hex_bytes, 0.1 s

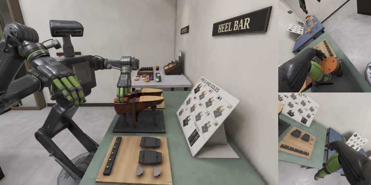R -242 163 451, 0 100 0, 95 0 -32, 96, tips 15 -12 123, 21 106 124, 4 106 125, -13 107 122, -28 104 102. L -111 300 789, -5 100 -2, 9 2 100, 55, tips 15 -11 124, 23 -81 126, 6 -81 125, -10 -42 59, -22 -41 53. Base. Camera 1285, -1 32 95, 100 4 0

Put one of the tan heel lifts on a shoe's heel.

8008008008008008000008008008008008008008008008008008008008008008007FD80581E80080080095D800800800800800800800800800800800800800800800800800800
